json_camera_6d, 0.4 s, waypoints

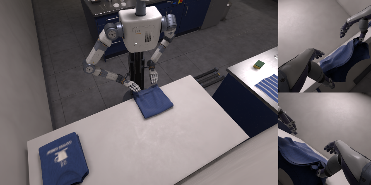R -17 -16 1391, 63 77 14, 43 -18 -89, 78, tips 15 0 124, 21 93 126, 4 93 125, -12 92 122, -28 93 108. L 131 -97 1481, 8 99 7, -6 -7 100, 96, tips 15 12 123, 21 -106 124, 4 -107 126, -13 -107 122, -27 -102 104. Base. Camera 1183, 0 -59 -81
{"right": {"position": [-0.017, -0.016, 1.391], "rotation": [0.653, -0.615, 0.443, 0.427, -0.185, -0.885], "gripper": 0.078, "thumb": [0.015, 0.000, 0.124], "index": [0.021, 0.093, 0.126], "middle": [0.004, 0.093, 0.125], "ring": [-0.012, 0.092, 0.122], "little": [-0.028, 0.093, 0.108]}, "left": {"position": [0.131, -0.097, 1.481], "rotation": [-0.996, 0.079, -0.050, -0.055, -0.069, 0.996], "gripper": 0.096, "thumb": [0.015, 0.012, 0.123], "index": [0.021, -0.106, 0.124], "middle": [0.004, -0.107, 0.126], "ring": [-0.013, -0.107, 0.122], "little": [-0.027, -0.102, 0.104]}, "base": [0.000, 0.000, 0.000]}

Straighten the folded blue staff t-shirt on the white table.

{"right": {"position": [-0.020, -0.016, 1.394], "rotation": [0.652, -0.615, 0.443, 0.427, -0.185, -0.885], "gripper": 0.065, "thumb": [0.015, 0.006, 0.125], "index": [0.021, 0.086, 0.126], "middle": [0.004, 0.086, 0.125], "ring": [-0.012, 0.086, 0.122], "little": [-0.027, 0.088, 0.109]}, "left": {"position": [0.131, -0.097, 1.481], "rotation": [-0.996, 0.080, -0.049, -0.055, -0.069, 0.996], "gripper": 0.096, "thumb": [0.015, 0.012, 0.123], "index": [0.021, -0.106, 0.124], "middle": [0.004, -0.107, 0.126], "ring": [-0.013, -0.106, 0.122], "little": [-0.028, -0.105, 0.102]}, "base": [0.000, 0.000, 0.000]}
